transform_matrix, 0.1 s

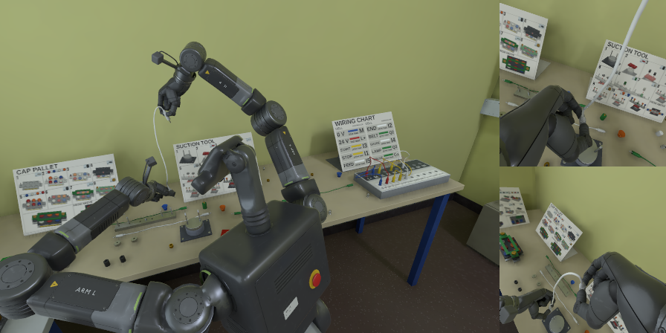R 529 -49 1282, 0 31 -95, 100 -1 0, 2, tips 18 34 106, 18 56 108, 6 45 63, -10 43 56, -22 42 50. L 532 -6 999, -6 -75 -65, -100 2 8, 1, tips 18 -34 106, 18 -56 108, 7 -44 68, -9 -40 60, -21 -40 55. Base. Camera -246 332 1496, 64 -62 -46, -72 -69 -6
right matrix: 0.006 1.000 0.002 0.529 0.951 -0.007 0.310 -0.049 0.310 0.000 -0.951 1.282; gripper: 0.002; thumb: 0.018 0.034 0.106; index: 0.018 0.056 0.108; middle: 0.006 0.045 0.063; ring: -0.010 0.043 0.056; little: -0.022 0.042 0.050
left matrix: 0.045 -0.997 -0.065 0.532 -0.657 0.019 -0.754 -0.006 0.753 0.076 -0.654 0.999; gripper: 0.001; thumb: 0.018 -0.034 0.106; index: 0.018 -0.056 0.108; middle: 0.007 -0.044 0.068; ring: -0.009 -0.040 0.060; little: -0.021 -0.040 0.055
base: 0.000 0.000 0.000

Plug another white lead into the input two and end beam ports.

right matrix: 0.006 1.000 0.001 0.526 0.943 -0.007 0.332 -0.052 0.332 -0.001 -0.943 1.264; gripper: 0.000; thumb: 0.018 0.038 0.104; index: 0.019 0.050 0.104; middle: 0.007 0.045 0.063; little: -0.021 0.041 0.051
left matrix: 0.041 -0.997 -0.061 0.528 -0.661 0.019 -0.751 0.000 0.750 0.071 -0.658 1.005; gripper: 0.000; thumb: 0.018 -0.039 0.103; index: 0.019 -0.049 0.104; middle: 0.007 -0.044 0.065; ring: -0.009 -0.041 0.057; little: -0.021 -0.041 0.053
